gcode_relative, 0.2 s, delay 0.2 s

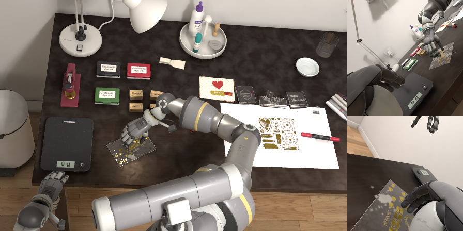R 588 -298 777, 3 16 -99, 27 95 16, 47, tips 12 9 104, 18 68 105, 3 68 105, -10 68 102, -23 70 92. L 579 41 884, 18 -33 -93, -44 82 -37, 81, tips 13 10 103, 18 -89 104, 3 -89 105, -11 -90 102, -24 -88 86. Camera -20 426 2360, 31 -48 -82, -72 -68 12

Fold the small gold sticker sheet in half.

T1 G91 G1 X0.4 Y1.8 Z-3.4 A-4.4 B1.5 C-0.1 S63.3
T1 M100 (thumb) 1.0 -1.2 0.0
T1 M100 (little) -1.0 0.9 0.0
